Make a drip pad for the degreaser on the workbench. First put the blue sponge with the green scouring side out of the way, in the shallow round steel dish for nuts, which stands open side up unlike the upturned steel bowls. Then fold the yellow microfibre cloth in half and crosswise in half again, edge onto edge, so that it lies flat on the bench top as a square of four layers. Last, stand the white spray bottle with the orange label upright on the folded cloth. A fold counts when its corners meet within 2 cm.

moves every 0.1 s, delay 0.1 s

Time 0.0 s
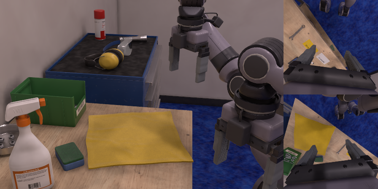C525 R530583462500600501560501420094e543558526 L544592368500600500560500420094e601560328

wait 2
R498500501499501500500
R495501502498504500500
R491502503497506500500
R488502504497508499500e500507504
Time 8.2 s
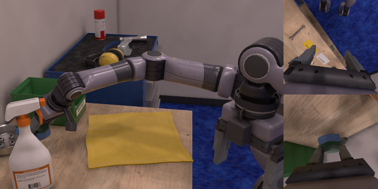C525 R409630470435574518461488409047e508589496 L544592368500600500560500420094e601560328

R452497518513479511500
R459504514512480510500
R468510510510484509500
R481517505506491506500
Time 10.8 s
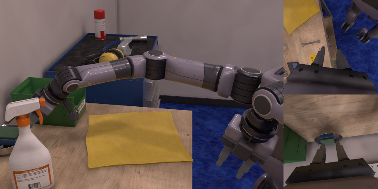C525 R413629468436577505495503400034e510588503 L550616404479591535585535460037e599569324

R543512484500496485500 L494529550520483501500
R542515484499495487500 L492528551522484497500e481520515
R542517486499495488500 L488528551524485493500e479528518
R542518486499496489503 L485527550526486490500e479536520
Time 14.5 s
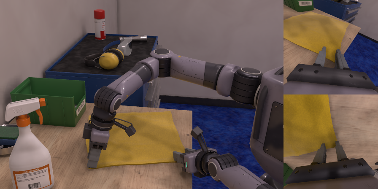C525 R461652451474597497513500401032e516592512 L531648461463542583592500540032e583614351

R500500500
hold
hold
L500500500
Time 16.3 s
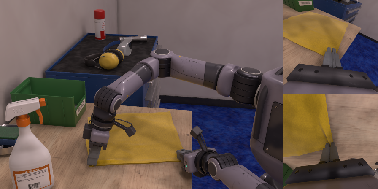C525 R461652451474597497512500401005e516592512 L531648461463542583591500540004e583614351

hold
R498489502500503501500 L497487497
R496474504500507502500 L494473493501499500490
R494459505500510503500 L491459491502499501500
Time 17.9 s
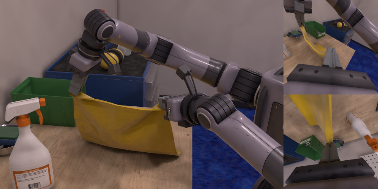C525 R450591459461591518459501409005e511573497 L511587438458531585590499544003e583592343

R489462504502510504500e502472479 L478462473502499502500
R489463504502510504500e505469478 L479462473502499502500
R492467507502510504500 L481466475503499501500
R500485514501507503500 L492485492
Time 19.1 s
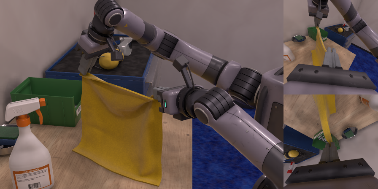C525 R457590480460587529441500419004e519579515 L511587441455526585589500546003e583594343

R516533522 L516533522
R515533522 L516533522
R515533522 L515533522
R515533522 L515532522
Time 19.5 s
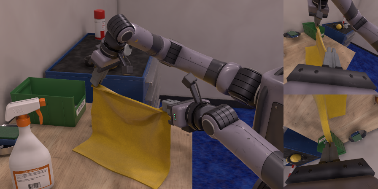C525 R463604490460587529441500419004e527590525 L518601450455526586589499546003e582597344

R515533522 L515532521
R514530520501501500500 L514530519
R512525517 L512526516500499500500
R507515510500500500500 L507515509
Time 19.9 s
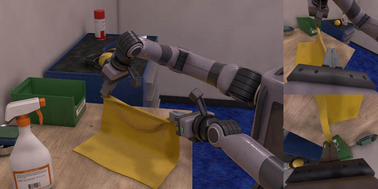C525 R469617498460587530441500419004e536598532 L524614459456526586589499546003e582603348

L502505503
hold
hold
hold
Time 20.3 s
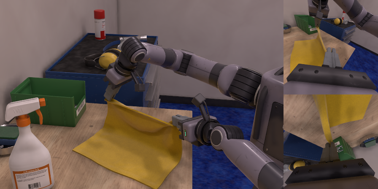C525 R470620500460587529441500419004e538599533 L525616461455526585588499547003e582605348

R493506492497500496500 L494505490498500499500
R486512482494500492500 L487511480496500498500e500476491
R482515476492501489500 L482514473495500498500
R482516476492501489500 L482515473495500498500
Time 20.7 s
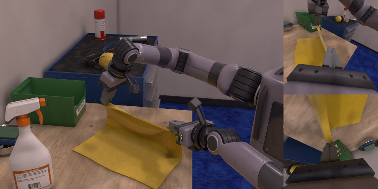C525 R466624494469592523441500419004e532595529 L521620454456531584588500547003e582598345

R483517478493500491500 L484516475495500498500
R484517479495500493500 L486517478497500498500
R486517481497500497500 L487517480498500499500
R487517483 L488517482
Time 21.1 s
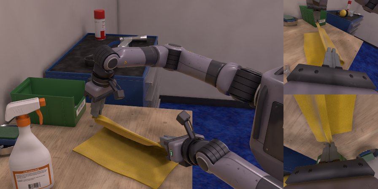C525 R459631485480597516441501420004e524590523 L514627445457536583589500546003e584605343

R487517485 L489518483
R488517485e491491488 L490519483
R488517485500500500500e489493487 L490518483
R488516485e489495486 L490518484
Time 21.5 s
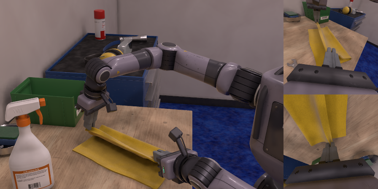C525 R454638478479597516441500419004e520587517 L510634438456536583589501546003e586614342

R489518486 L490518484
R489516487 L490517485
R493510492 L494510490
hold
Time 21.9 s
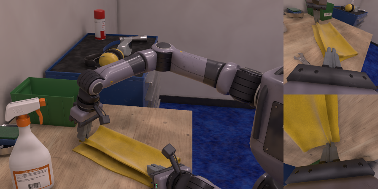C525 R450645473480597516441501419004e516587512 L506641432456536583589500546003e588621343

hold
hold
R498499497500500501500 L499500500
R498499494500500501540 L497500500500500499540
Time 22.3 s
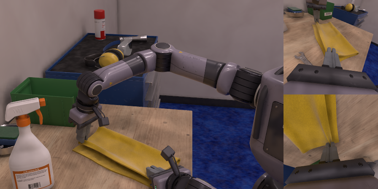C525 R450645472480597515441500419004e516587511 L506641432456536583588501547003e588621344

R498499495500499501540 L498499500500500499540
R499499498500499501540 L499499500500499499540
R500500500500500501540 L500500501500499500540
R500500500500500500533 L500500500500500500523
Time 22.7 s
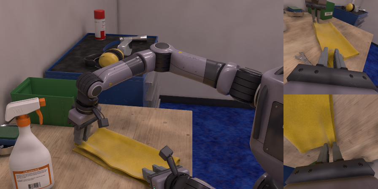C525 R450645471478596515441499419044e515586511 L505641432456536582588500547043e588620344

hold
hold
hold
hold
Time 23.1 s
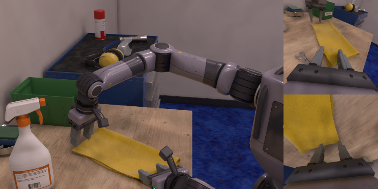C525 R450645471479597515441500419044e515586511 L505641432457536583588499547045e588620344

hold
hold
hold
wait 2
R501491503499504500500 L502489497
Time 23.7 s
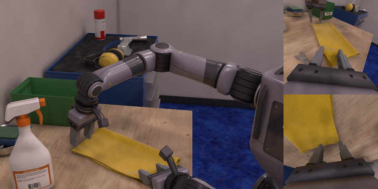C525 R450645471479597515441500419050e515586511 L505641432457536583588499547045e588620344

R503484505498510500496 L504479494
R504486506495520500500 L508473488
R504494506493528499493 L513475482
R504498508491532499500 L516477477
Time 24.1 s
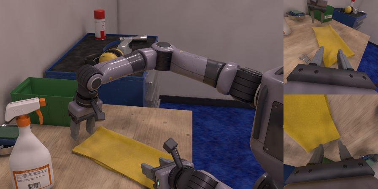C525 R451640473483598514422495437043e516586512 L508631427456536582588500547045e589614337

R504500509491533499500 L519479474500500500500
R505503510492533499500 L522481472
R504505510492533498500 L523483471
R504506510493533498500 L523483471
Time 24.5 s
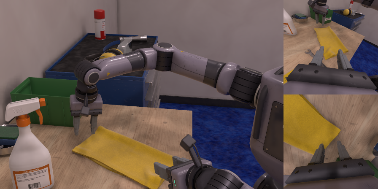C525 R453641477490599508402491482043e518588514 L517623416456536582588500547045e596609323

R504507509494533497503 L522483471
R504507508495533497500 L522483471
R503508508495533496500 L521485473
R503508508495532496500 L518486477
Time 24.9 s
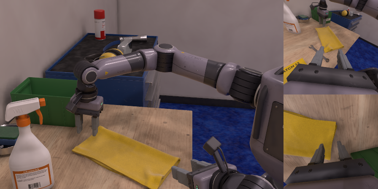C525 R454644481497600503405496530043e518589516 L527616403456536582588500547045e606607313

R503508508496529497503e503500503 L515490481
R502505505498518499503e503497503 L508494489
R501501501499506500496e502498502 L503498497
R500500500
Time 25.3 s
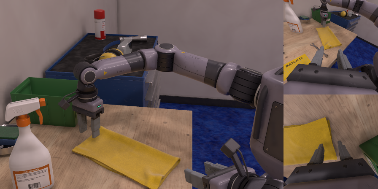C525 R455646483500600500417500556046e519589517 L531613398456536582588500547045e611606309

hold
hold
R500500500500500500505
L500500500
